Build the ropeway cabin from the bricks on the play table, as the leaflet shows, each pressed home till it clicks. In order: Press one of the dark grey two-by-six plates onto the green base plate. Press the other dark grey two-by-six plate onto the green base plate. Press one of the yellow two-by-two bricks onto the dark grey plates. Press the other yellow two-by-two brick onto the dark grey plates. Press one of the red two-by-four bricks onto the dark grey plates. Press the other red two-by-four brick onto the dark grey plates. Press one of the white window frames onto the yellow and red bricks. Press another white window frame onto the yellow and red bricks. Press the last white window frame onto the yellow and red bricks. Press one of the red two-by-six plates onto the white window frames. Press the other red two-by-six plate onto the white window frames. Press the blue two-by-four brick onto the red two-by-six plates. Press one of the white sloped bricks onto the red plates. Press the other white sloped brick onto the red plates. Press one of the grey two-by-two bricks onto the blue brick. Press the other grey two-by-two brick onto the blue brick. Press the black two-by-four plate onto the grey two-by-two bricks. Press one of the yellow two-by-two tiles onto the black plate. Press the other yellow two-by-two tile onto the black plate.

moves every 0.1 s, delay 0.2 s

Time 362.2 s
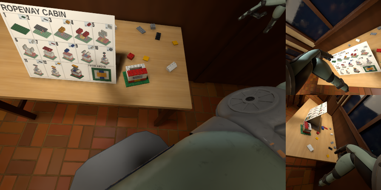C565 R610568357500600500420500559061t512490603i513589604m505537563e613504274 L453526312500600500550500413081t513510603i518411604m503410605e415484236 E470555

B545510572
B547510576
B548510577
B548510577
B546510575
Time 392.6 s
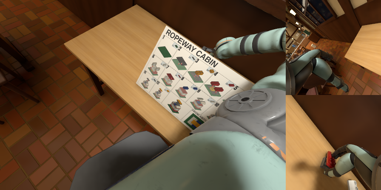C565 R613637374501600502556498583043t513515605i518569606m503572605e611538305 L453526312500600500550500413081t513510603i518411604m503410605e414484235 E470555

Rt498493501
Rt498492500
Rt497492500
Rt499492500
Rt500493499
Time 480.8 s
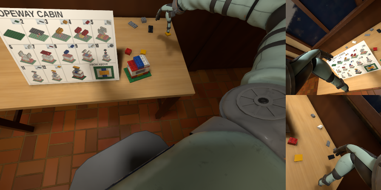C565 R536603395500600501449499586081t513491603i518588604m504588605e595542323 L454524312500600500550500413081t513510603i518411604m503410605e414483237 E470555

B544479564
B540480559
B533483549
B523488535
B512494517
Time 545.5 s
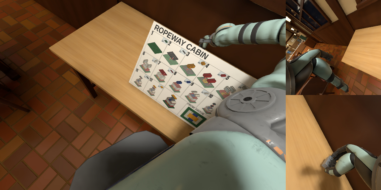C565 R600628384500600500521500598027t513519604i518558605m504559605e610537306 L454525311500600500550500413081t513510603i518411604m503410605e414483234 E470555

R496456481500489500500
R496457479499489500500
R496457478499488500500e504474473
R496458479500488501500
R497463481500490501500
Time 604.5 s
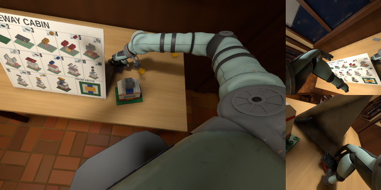C565 R484638350500600500401500516029t513511591i513568591m505536561e574572327 L454525311500600500550500413081t513510603i518411604m503410605e415483234 E470555

R500493499
R500490499
R500487499
R500485500
R500487500
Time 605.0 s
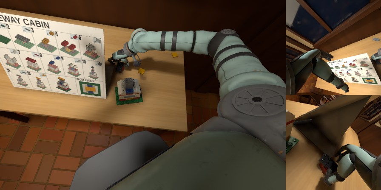C565 R484635350500600500401500516029t513511591i513568591m505536562e574570327 L454525311500600500550500413081t513510603i518411604m503410605e415483234 E470555

R500490499
R500494499
hold
hold
hold
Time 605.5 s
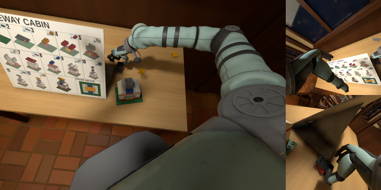C565 R484631351500600500401500516029t513511591i513568591m505536562e575567328 L454525311500600500550500413081t513510603i518411604m503410605e415483234 E470555

hold
hold
R499499499
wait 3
Rt501499502i500501503m500500502
Rt501495507i500506509m499502513
Rt501488512i502514513m498514531
Rt500482511i503515510m498540539
Rt499484506i504512505m499549530
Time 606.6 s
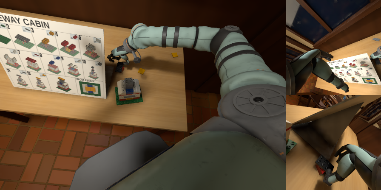C565 R484631351500600500401500516031t513510593i513570595m505536566e575568328 L454525311500600500550500413081t513510603i518411604m503410605e415483234 E470555

Rt500490501i504505501m500536513
Rt499496499i502504500m501519501
Rm500509499
hold
Rt500499500
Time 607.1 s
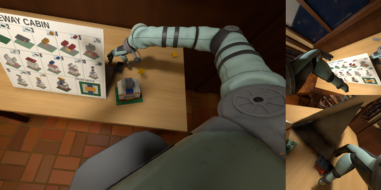C565 R484631351500600500401500516081t513491604i517586605m504584606e575568328 L454525311500600500550500413081t513510603i518411604m503410605e415483234 E470555

hold
hold
hold
R500500498t500501500i500499500m500498500
R500501497500499500500t500506501i500493500m500493500
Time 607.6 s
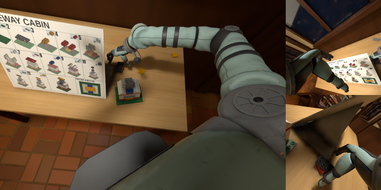C565 R484631351500600500401500516081t513489603i517588605m503589605e575568328 L454525311500600500550500413081t513510603i518411604m503410605e415483234 E470555

R500503496t500511501i500489500m500487500
R500505496t500515501i500491500m500487500
R500506497t500513500i500490499m500488500
R500506498t500506500i500495500m500495500
R500505498t500505500i500495500m500495500
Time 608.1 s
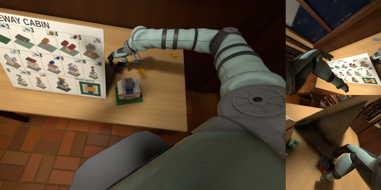C565 R484633350500600500401500516062t513502605i517576605m503576605e575569328 L454525311500600500550500413081t513510603i518411604m503410605e415483234 E470555

R500503498t500505500m500499500
R500501499t500507500i500497500m500498500
Rt500501500i500499500
Rm500498500
hold
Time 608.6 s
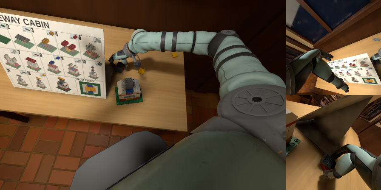C565 R484636350500600500401500516047t513511604i517570605m503571605e575571327 L454525311500600500550500413081t513510603i518411604m503410605e415483234 E470555

Rt500502500i501497500m500498500
Rt500505500i501495500m500495500
hold
Rt500504500i500495500m500495500
Rt500504500i500495500m500495500
Rt500504500i500495500m500495500
Rt500504500i500495500m500495500
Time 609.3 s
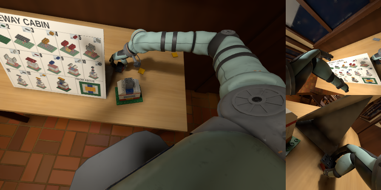C565 R484636350500600500401500516039t513514605i518565605m503565605e575571327 L454525311500600500550500413081t513510603i518411604m503410605e415483234 E470555

Rt500504500i500495500m500495500
Rt500504500i500495500m500495500
Rt500501500i500499500m500499500
Rt500506499i499497499m500499499
Rt501512497i499494498m500498499
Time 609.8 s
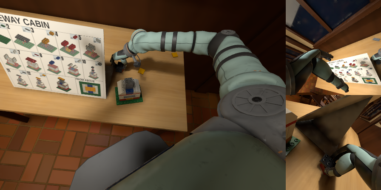C565 R484636350500600500401500516029t513517605i518558606m503558606e575571327 L454525311500600500550500413081t513510603i518411604m503410605e415483234 E470555

Rt501515497i499491498m500496499
Rm500496499
Ri500490498m500495499
hold
hold
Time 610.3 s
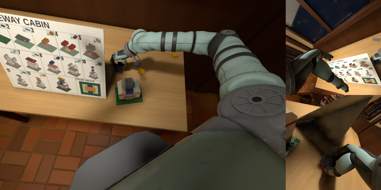C565 R484636350500600500401500516027t513519604i517558606m503559605e575571327 L454525311500600500550500413081t513510603i518411604m503410605e415483234 E470555

hold
R501493499501499500500
R502487499501497500500
R504482498500495500500
R507478497500492500500
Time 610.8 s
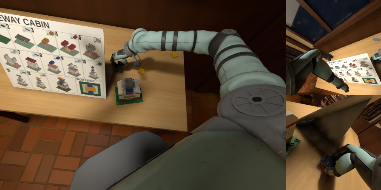C565 R485634350500600500401500514027t513519605i518558606m503558605e575570327 L454525311500600500550500413081t513510603i518411604m503410605e415483234 E470555

R511477497500489500500
R514478496500486499500
R515480495500484499500
R515482494500483500500
R515484493500482500500
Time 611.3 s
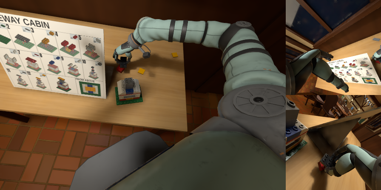C565 R490624349500600501400500494027t513519605i518558606m503558605e580563327 L454525311500600500550500413081t513510603i518411604m503410605e415483234 E470555

R515484493499482500500
R513484493499483500500
R512485492500483499500
R510486491500483499500
R507487490499483500500
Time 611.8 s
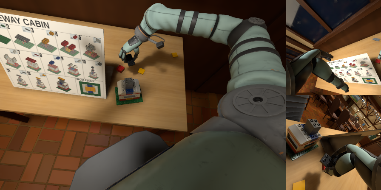C565 R498615345499600501407500462027t513519605i518558606m503558605e584559326 L454525311500600500550500413081t513510603i518411604m503410605e415483234 E470555

R504488489499482500500
R503490489500482499500t500514496m500495498
R502490488500483499500
R502489488500483499500
R502489487500483500500
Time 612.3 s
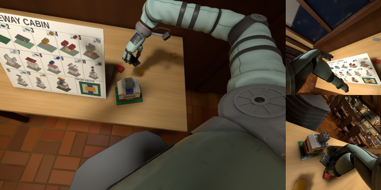C565 R501610340500600501425500434027t513519604i518558606m503558605e583557327 L454525311500600500550500413081t513510603i518411604m503410605e415483234 E470555

R502490487500483500500
R502490487500483499500
R502490487499483499500
R501491487499483500500
R500491486500483500500
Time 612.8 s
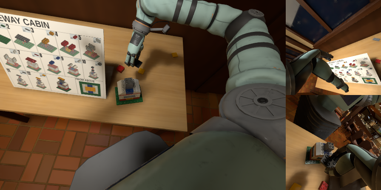C565 R502605333500600501450501413027t512519604i518558605m503558605e580556329 L454525311500600500550500413081t513510603i518411604m503410605e415483234 E470555

R499492483500483499500
R498494482500483499500
R497496481500483500500
R496498480500483500500e485498505
R495499480500483500500
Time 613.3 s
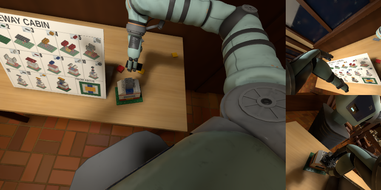C565 R502601325500600501481501402027t512519604i518558605m503558605e575555331 L454525311500600500550500413081t513510603i518411604m503410605e415483234 E470555

R495500480500484499500
R496502482500485499500
R497504485500488500500
R498505489499492500500
R499504493499495500500
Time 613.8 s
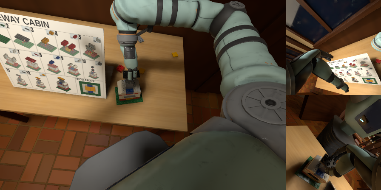C565 R500602315500600501512501401027t512519604i518558605m503558605e567554333 L454524311500600500550500413081t513510603i518411604m503410605e415483234 E470555

R500502497500497500500
hold
hold
hold
R498501498499501499500t502514497
R496503498499502498500
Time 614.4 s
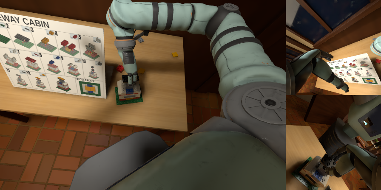C565 R500604313500600500519500402027t512519604i518558605m503558605e564556333 L454524311500600500550500413081t513510603i518411604m503410605e415483234 E470555

R495504498498502498500
R496504498
R498502498499501499500
hold
hold
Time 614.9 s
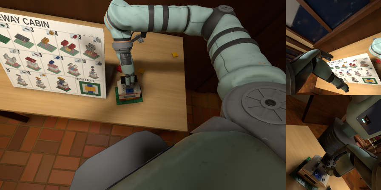C565 R498606312503600497517497401027t513518604i518558605m503558605e562558333 L454524311500600500550500413081t513510603i518411604m503410605e415483234 E470555

R501499499501499500500
R501499500500498500500
R501500499
hold
R500500498
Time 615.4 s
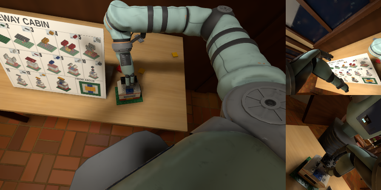C565 R498607312503600497517496402027t513518604i518558605m503558605e562558333 L454524311500600500550500413081t513510603i518411604m503410605e415483234 E470555

hold
R500500499
R500500499
R500500499
hold
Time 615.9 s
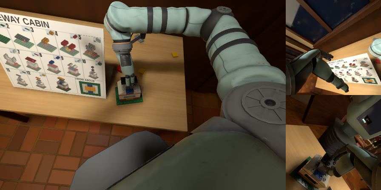C565 R498607312503600497518496402027t513518604i518557605m503558605e562558333 L454524311500600500550500413081t513510603i518411604m503410605e415483234 E470555

hold
Rt500507499i500495499m500498500
Rt501500500i500499500m500499500
Rt500499500i500501500m500501500
Rt500499500i500502500m500502500
Rt500498500i500502500m500503500
Rt500497500i500503500m500503500
Rt500494500i500507500m500506500
Rt500496500
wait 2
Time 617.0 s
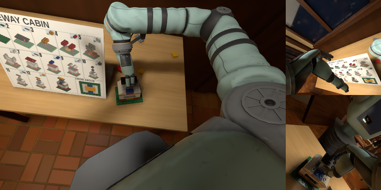C565 R498608312503600497518496402036t513514604i518562606m503563605e562559333 L454524311500600500550500413081t513510603i518411604m503410605e415483234 E470555

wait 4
R501496499
R501493499
R500491499
R499490499
R499491500
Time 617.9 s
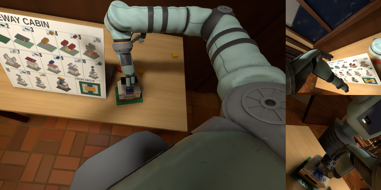C565 R498607312503600497518496402042t513512604i518567606m503566605e562558333 L454524311500600500550500413081t513510603i518411604m503410605e415483234 E470555

R500494500
hold
R500498499
hold
hold
Rt500504500i500497500m500497500
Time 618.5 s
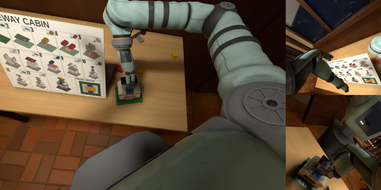C565 R498603313503600497518496402042t513512604i518567606m503566605e562556333 L454524311500600500550500413081t513510603i518411604m503410605e415483234 E470555

Rt500506500i500495500m500495500
Ri500495500
Rt500505500i500494500m500495500
Rt500504500i500493500m500495500
Rt500504500i500494500m500495500
Rt500504500i500493500m500495500
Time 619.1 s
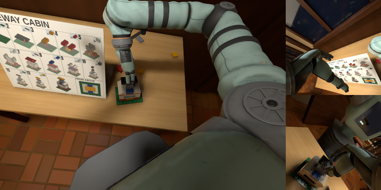C565 R498603313503600497518496402030t513518604i518560606m503560605e562556333 L454524311500600500550500413081t513510603i518411604m503410605e415483234 E470555

Rt499504500i500493500m500495500
Rt499504500i500493500m500495500
Rt500504500i500494499m500495500
Rt500504500m500495500
Rt500505500m500495500
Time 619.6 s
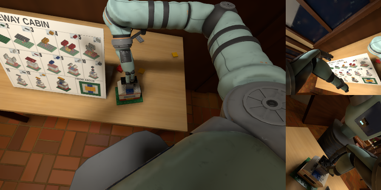C565 R498603313503600497518496402016t513523605i518550606m503553605e562556333 L454524311500600500550500413081t513510603i518411604m503410605e415483234 E470555

Rt500505500i500499500
Rt500505500
Rt500503499i500498499m500498499
Rt501510497i499493498m501497499
Rt500501500i500500501m501500500
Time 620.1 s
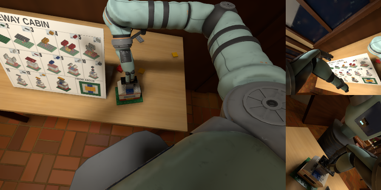C565 R498603313503600497518496402005t513530605i518547605m503547605e562556333 L454524311500600500550500413081t513510603i518411604m503410605e415483234 E470555

Ri500502501
Rm500502501
hold
hold
hold
R500499499
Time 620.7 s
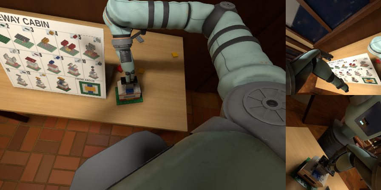C565 R498603313503600497518496402003t513531604i518547605m504547606e562556333 L454524311500600500550500413081t513510603i518411604m503410605e415483234 E470555

R499500499
R499501499
R499502499
R500503499
R500504499
R500504500m499500500
R500505500
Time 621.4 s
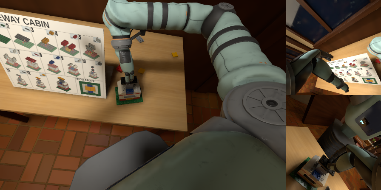C565 R498604313503600497518496402003t513531604i518547605m504547605e561556334 L454524311500600500550500413081t513510603i518411604m503410605e415483234 E470555

R499506500m499501501
R499507500t499501500i500502501
R500499500500500500500
Rm500503502
Rt499502500
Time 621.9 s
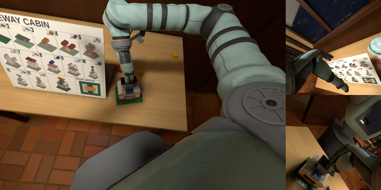C565 R497605313503600496517496402003t513530605i518545605m503545604e561557334 L454524311500600500550500413081t513510603i518411604m503410605e415483235 E470555

hold
R500500498
Rt499501499
R500500499501500500500m501502501
R501497501
